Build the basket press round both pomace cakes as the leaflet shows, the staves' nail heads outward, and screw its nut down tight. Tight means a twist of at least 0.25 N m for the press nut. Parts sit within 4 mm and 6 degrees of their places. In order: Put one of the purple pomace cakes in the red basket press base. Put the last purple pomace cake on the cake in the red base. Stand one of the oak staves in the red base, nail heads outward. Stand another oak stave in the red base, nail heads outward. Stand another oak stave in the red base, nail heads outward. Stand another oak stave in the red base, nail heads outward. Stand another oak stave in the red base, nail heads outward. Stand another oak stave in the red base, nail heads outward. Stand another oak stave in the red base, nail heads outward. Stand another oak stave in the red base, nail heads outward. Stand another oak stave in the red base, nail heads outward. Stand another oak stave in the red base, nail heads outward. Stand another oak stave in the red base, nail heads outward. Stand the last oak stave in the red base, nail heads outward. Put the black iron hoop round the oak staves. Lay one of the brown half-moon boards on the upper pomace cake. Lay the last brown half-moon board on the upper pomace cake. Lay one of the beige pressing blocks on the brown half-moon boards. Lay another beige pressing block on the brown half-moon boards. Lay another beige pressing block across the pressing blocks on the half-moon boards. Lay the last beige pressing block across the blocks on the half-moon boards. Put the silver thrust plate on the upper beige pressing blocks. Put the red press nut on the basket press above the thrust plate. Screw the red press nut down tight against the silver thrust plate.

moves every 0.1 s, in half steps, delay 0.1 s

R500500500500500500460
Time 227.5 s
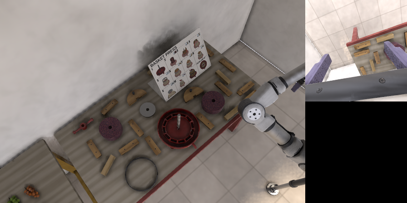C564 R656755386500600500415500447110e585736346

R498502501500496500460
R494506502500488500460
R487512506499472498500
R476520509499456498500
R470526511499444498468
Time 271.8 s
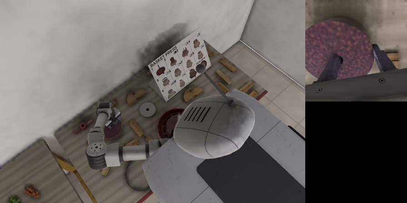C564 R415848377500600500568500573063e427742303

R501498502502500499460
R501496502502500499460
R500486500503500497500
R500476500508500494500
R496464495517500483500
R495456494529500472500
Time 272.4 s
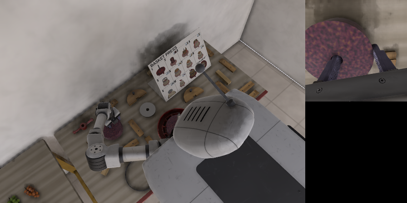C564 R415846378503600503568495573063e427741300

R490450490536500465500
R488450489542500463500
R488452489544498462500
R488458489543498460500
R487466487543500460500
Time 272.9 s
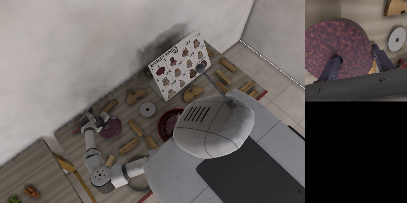C564 R413834375537583540557445561063e434759277

R487472487543500460500
R487476484543500460500
R487482484543500460500
R489490486541500462500
R490498490538500464500
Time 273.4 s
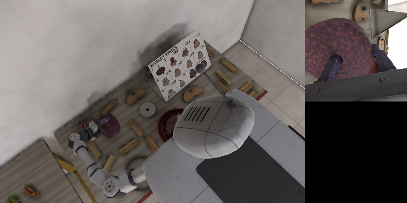C564 R410828372561546565531411534062e439777276

R491504492533500471500
R492508491528500475500
R494510492524500478500
R496512495517500483500
R497510497511500488500
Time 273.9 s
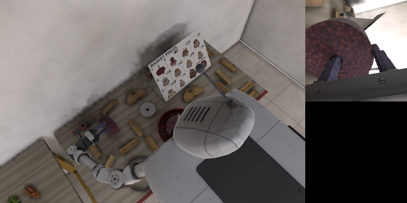C564 R407830369568508573505400506062e442791288

R499504498508500494500
R502500499505500496500
R500498500
R500498500
hold
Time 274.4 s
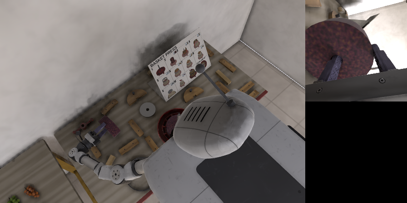C564 R407832369568500573500400500062e442794293

hold
hold
hold
R500500500500500500500
hold
hold
hold
R500500500500500500515
R500500500500500500505
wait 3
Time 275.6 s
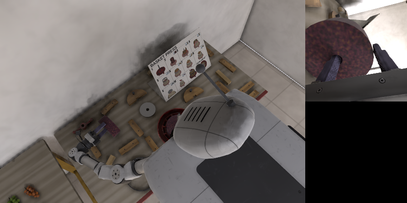C564 R407832369568500573500400500067e442794293

hold
hold
hold
hold
hold
R500500500
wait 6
R502500499
hold
hold
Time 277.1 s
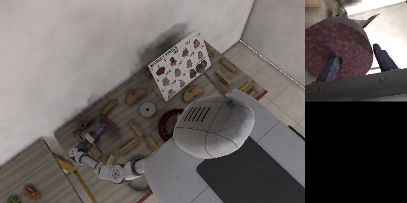C564 R407832369568500573500400500067e442794293

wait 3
R497500497
R495500494
R492498491
R491500492
R491500492
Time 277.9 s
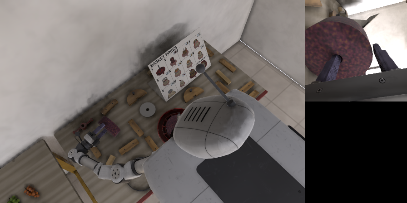C564 R406832367568500573500400500067e441793294

R492498491
R492498491
R494500492
R492500491
R492502491
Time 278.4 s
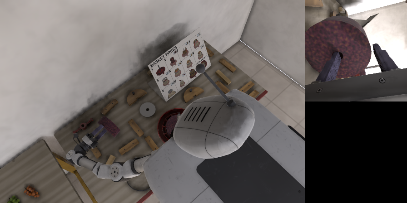C564 R403832365568500573499400500067e440793296

hold
hold
hold
R495488494497500503509
R491476489492500506500
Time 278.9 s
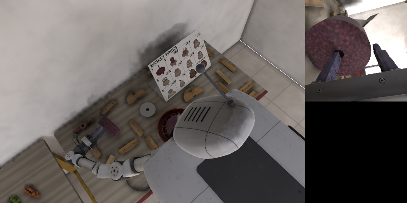C564 R403832364568500573500400500067e440792296

R492454491483500517500
R499440498473500527500
R505438503464500535500
R512450511457500540500
R513470516454500542500
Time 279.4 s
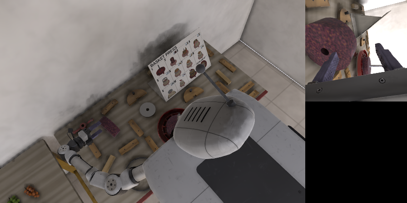C564 R403818364563538568526408528076e439775276

R512490518454500542500
R512502518454500542500
R515506519454500545500e484396500
R513508516454500545500e483390514
R510506512454500542500
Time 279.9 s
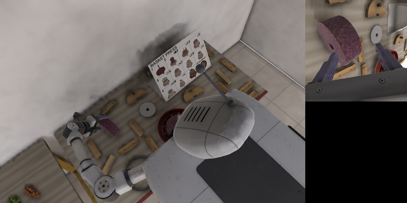C564 R406817368537584540557445561076e435749273

R506504511454500542500
R505502509456500541500
R504500505464500535500
R501502502471500528500
R500506500481500518500
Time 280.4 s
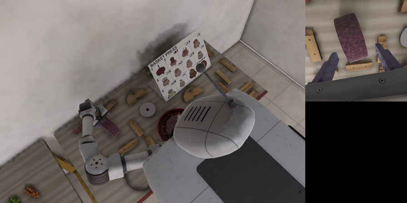C564 R408818370505600506568492573076e432725289

R500510500489500509500
R499508498495500504500
hold
hold
hold
R501506502498496501500
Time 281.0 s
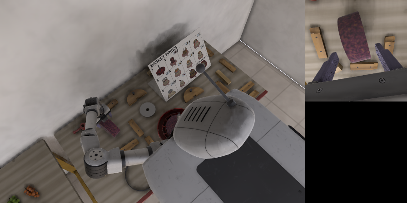C564 R408819370500600501568499573076e432724292

R501516502498492501500
R501528502500492500500
R502538499500492500500
R502540499500494500500
R501534502
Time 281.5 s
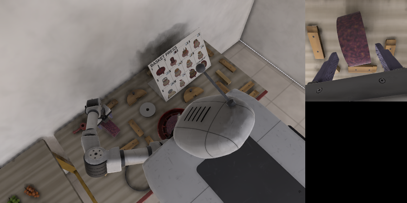C564 R408826370500600500563500577076e430727294

R501524502
R500514500
R500506500
R500502500
hold
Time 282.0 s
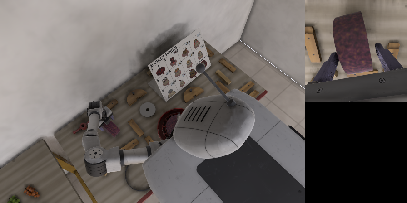C564 R408831370500600500563500578076e430730294

hold
R500500500500500500460
R500500500500500500460
R500500500500500500460
hold
R500500500500500500460
R500500500500500500460
R500500500500500500490
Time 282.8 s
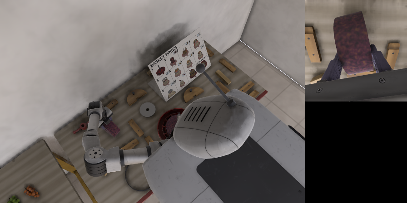C564 R408831370500600500563500578053e430730294

R500500500500500500490
R500500500498500501490
hold
R500492500500500500500
R502480499
R506450501503502497500
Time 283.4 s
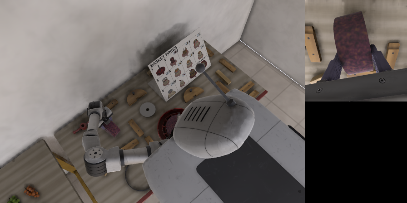C564 R408829370500600500563500578054e430729294

R510414502509504492500
R515388503516506487500
R520378502519508485500
R525376505522512482500
R531376506524512478500
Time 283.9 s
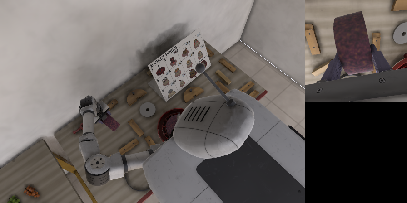C564 R412805371511599512566484573054e434721285

R535378505525512474500
R539378504529514472500
R545380502530516470500
R551384500530516468500
R558390499531518462500
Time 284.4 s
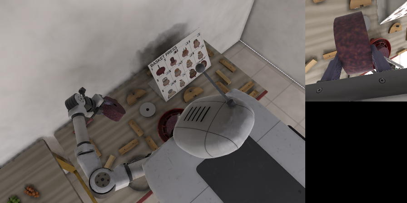C564 R424771371541585533566447553054e440722271

R567402497530518458500
R577416497530520455500
R586432495532520454500
R594448496529520453500
R603464494525520451500
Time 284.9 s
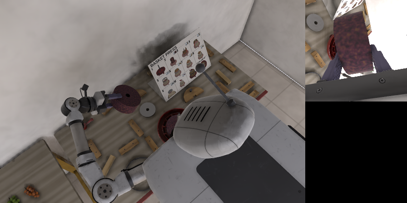C564 R446751370576551541545414524054e439737267

R611478490523518453500
R615488487520516455500
R617496482517514461500e518578481
R619506481514514466500
R614526482509510472500
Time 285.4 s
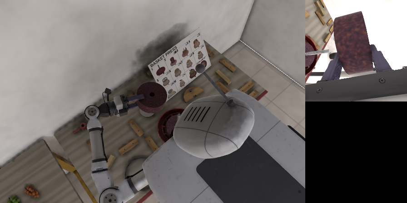C564 R477750367593514534513401505054e443759261

R605550487506508479500
R592574490505506483500
R575590491503504487500
R558594492504502492500
R541588493
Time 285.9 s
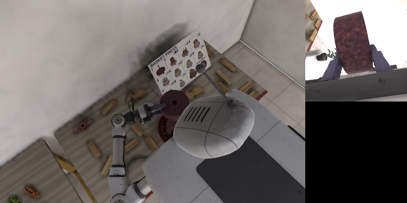C564 R500771364595502530502400501054e451776257

R525570495
R512546498
R504526499
R500512497
R499506498
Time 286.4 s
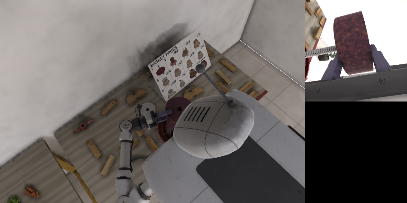C564 R503783363595502530502400501054e454781256

hold
R501498502501500494500
hold
hold
R502500499502500496500
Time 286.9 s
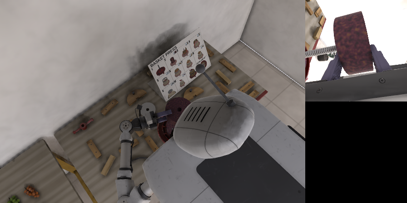C564 R503784364595501530501400501054e454782257

R502504499503500495500
R502510499
R503518500502500496500
R503522500
R503524500
